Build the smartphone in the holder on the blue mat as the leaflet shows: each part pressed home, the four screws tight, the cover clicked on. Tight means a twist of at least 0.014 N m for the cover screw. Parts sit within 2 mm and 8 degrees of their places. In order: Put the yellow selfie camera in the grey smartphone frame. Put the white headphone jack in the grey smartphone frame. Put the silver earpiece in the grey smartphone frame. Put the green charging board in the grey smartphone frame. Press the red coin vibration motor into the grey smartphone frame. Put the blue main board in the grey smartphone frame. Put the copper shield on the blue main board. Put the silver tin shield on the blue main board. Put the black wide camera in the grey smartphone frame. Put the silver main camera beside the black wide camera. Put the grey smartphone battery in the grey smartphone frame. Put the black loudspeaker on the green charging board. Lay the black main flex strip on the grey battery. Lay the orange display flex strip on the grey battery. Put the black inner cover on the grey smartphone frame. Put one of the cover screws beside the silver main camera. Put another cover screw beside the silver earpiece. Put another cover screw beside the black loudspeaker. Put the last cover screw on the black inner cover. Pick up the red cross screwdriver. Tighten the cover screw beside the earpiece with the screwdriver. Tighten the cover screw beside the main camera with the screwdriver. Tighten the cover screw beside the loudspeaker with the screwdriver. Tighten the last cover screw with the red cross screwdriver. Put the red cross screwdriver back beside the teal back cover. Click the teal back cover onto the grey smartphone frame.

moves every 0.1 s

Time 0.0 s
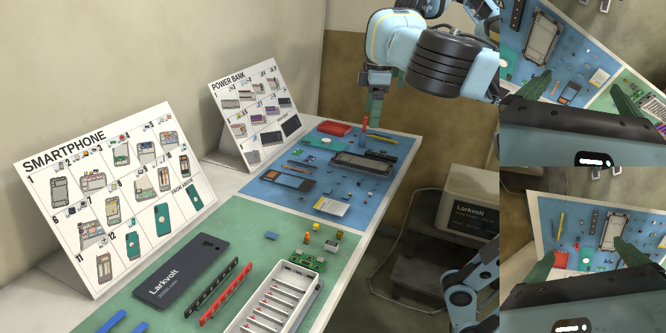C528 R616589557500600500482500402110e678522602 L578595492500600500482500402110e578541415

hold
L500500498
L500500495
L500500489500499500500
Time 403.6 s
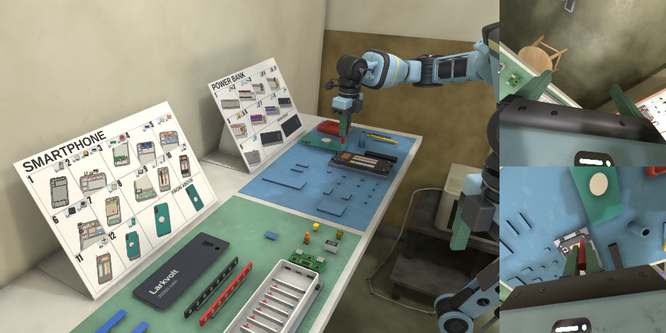C528 R577630549500600500570500571012e648587576 L578599353500600500507500400110e626558294

R500503500500521500500
R500503500500513500500
hold
hold
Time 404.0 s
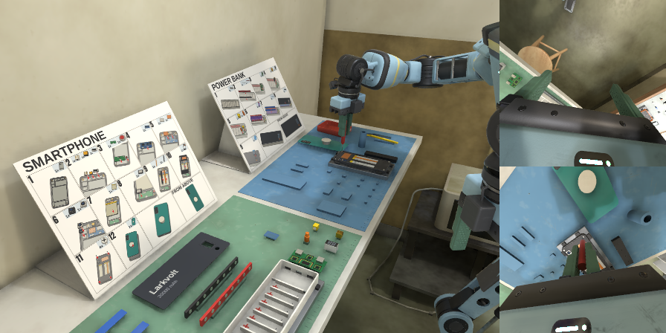C528 R576630549500600500581500559012e648587576 L578599353500600500507500400110e626558294

R501502500500500500508
R501501500
R501500500
R501499500
hold
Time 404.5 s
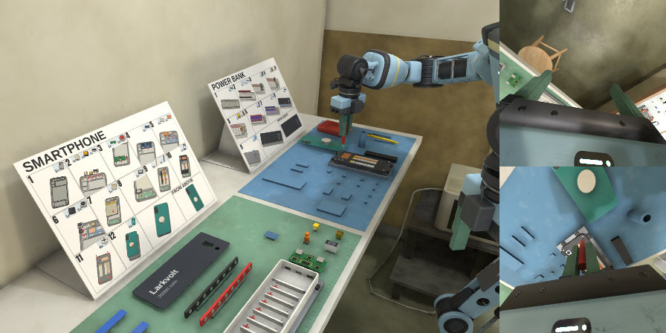C528 R577630549500600500581500559012e648587576 L578599353500600500507500400110e626558294

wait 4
R500501500
R500502500
R500502500
R500502499
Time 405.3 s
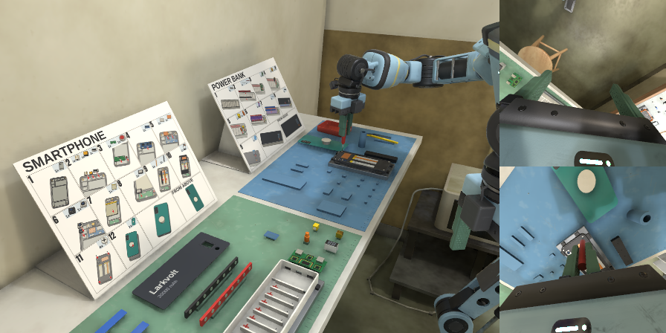C528 R577630549500600500581500559012e648587576 L578599353500600500507500400110e626558294

hold
hold
hold
R500502500500504500500
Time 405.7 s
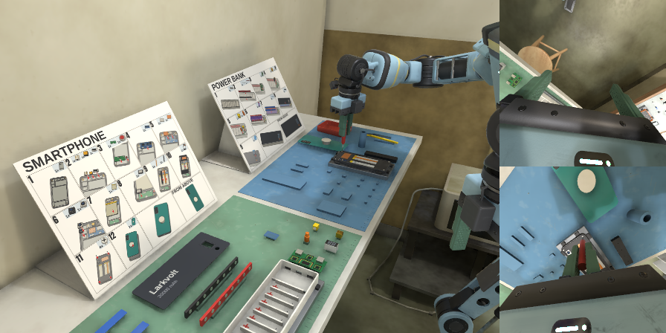C528 R577630548500600500581500558012e648587576 L578599353500600500507500400110e626558294

R500503500500508500500
R500503500500510500500
R500503500499511500500
R500503500499511500500
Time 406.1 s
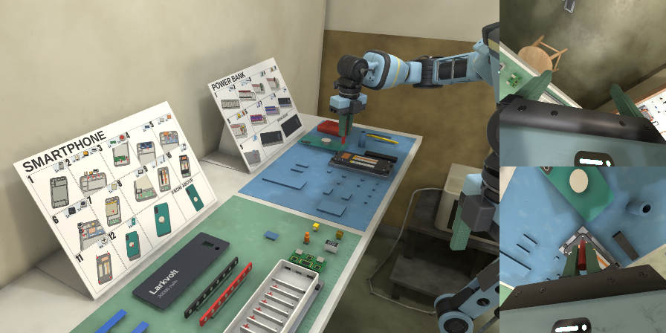C528 R577630548500600500589501545012e648588576 L578599353500600500507500400110e626558294

R500503500500511499500
R500503500500510499500
R500503500500510500500
R500503500500511500500
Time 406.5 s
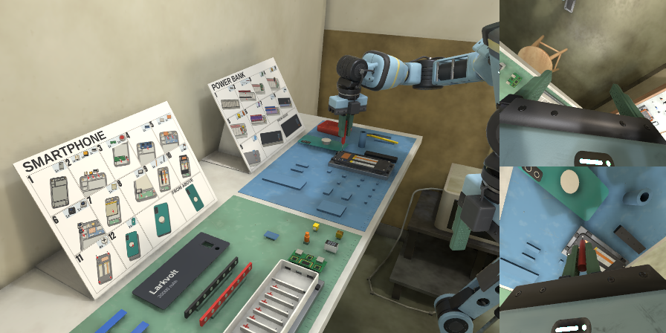C528 R577631548500600500595500531012e648588575 L578599353500600500507500400110e626558294

R500503500500511500500
R500503500500511500500
R500503500500510500500
R501503501500510500500
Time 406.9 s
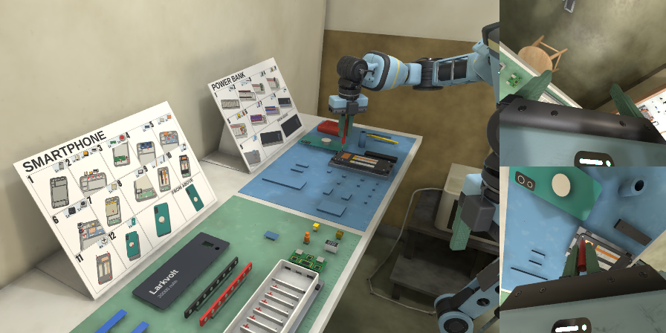C528 R577631548500600500599500516012e648589575 L578599353500600500507500400110e626558294

R501503501500511500500
R500503500500511500500
R500503500500510499500
R500503500500506499500
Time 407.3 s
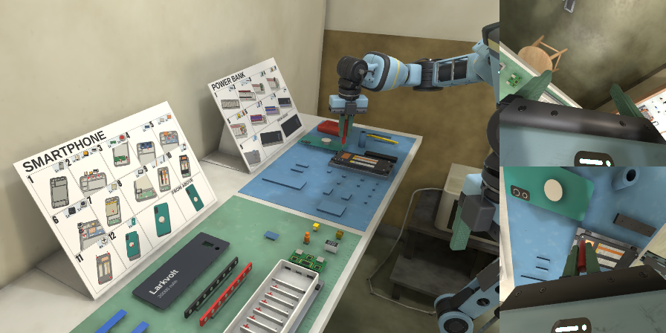C528 R577631548500600500600500501012e648590575 L578599353500600500507500400110e626558294

R500502500500502500500
hold
hold
R500502500500500500492
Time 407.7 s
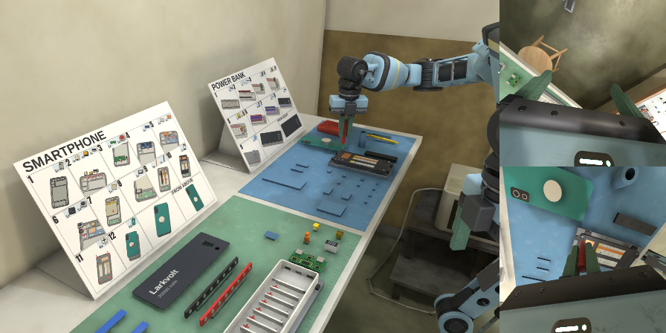C528 R577631548500600500600500500012e648590575 L578599353500600500507500400110e626558294

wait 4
R500503500
hold
R500504500
R500504501500502500500
R500505501500510500500
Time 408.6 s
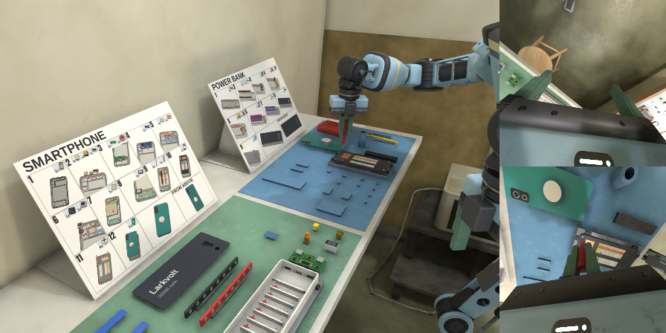C528 R577631548499600500600501498012e648590575 L578599353500600500507500400110e626558294

R500504500500518500500
R500504500500522499500
R501505500500524499500
R501504500500524500500
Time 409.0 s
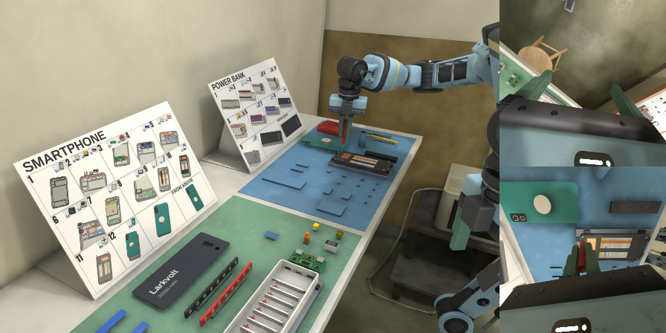C528 R577631548500600500594501465012e648591574 L578599353500600500507500400110e626558294

R501504500500523500500
R501504500500523500500
R501505500500522499500
R501505500499514499500
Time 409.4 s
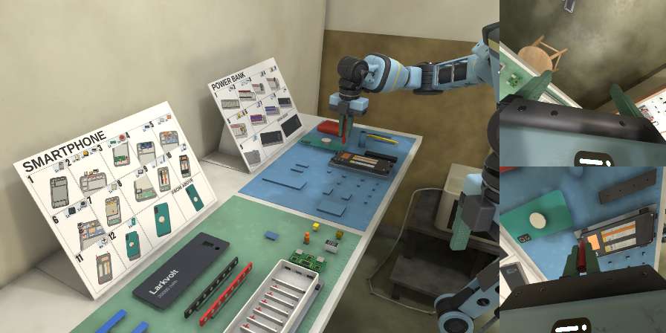C528 R577631548499600501578501437012e648592574 L578599353500600500507500400110e626558294

hold
hold
hold
R500503500
R500501500
